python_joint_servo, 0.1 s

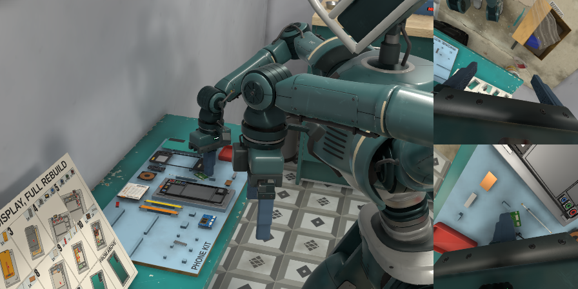R joints 76 85 -103 115 -103 66 -93, 332 -404 809, 0 0 -100, 81 59 0, 0. L joints -6 123 27 128 -53 84 -134, 307 282 1098, 0 0 -100, 0 100 0, 110. Torso joints 380. Base. Camera 456 1147 1625, -8 -90 -43, -100 7 4
right.servo_j([1.329, 1.492, -1.795, 2.014, -1.800, 1.160, -1.627])
right.gripper.move(0.000)
left.servo_j([-0.102, 2.142, 0.464, 2.238, -0.925, 1.460, -2.345])
left.gripper.move(0.110)
torso.move(0.380)
base.move(0.000, 0.000, 0.000)

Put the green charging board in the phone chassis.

right.servo_j([1.353, 1.482, -1.766, 1.998, -1.769, 1.202, -1.649])
right.gripper.move(0.032)
left.servo_j([-0.104, 2.143, 0.464, 2.236, -0.925, 1.459, -2.346])
